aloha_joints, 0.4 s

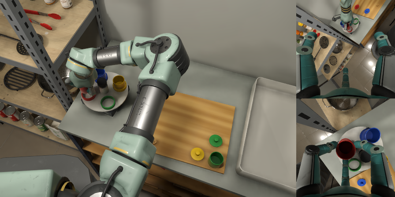R joints 99 28 -115 106 -122 61 -27, 541 -68 973, 30 22 -93, 14 -97 -18, 45, tips 0 -31 146, 27 16 146, -26 15 146. L joints 89 49 -37 141 -118 113 -89, 373 137 1262, 46 -51 -73, -80 -60 -8, 142, tips 0 82 147, 71 -41 147, -71 -41 147. Torso joints 434. Base. Camera -30 -308 1784, 52 0 -86, -5 -100 -3
[1.550, 0.856, -0.646, 2.455, -2.051, 1.979, -1.547, 1.00, 0.000, 0.082, 0.147, 0.071, -0.041, 0.147, -0.071, -0.041, 0.147, 1.729, 0.488, -2.010, 1.856, -2.137, 1.066, -0.479, 0.32, 0.000, -0.031, 0.146, 0.027, 0.016, 0.146, -0.026, 0.015, 0.146, 0.434, 0.000, 0.000, 0.000]

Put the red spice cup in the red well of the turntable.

[1.550, 0.857, -0.645, 2.455, -2.051, 1.978, -1.547, 1.00, 0.000, 0.082, 0.147, 0.071, -0.041, 0.147, -0.071, -0.041, 0.147, 1.681, 0.480, -2.020, 1.841, -2.188, 1.041, -0.453, 0.22, 0.000, -0.024, 0.144, 0.018, 0.011, 0.143, -0.019, 0.011, 0.143, 0.434, 0.000, 0.000, 0.000]
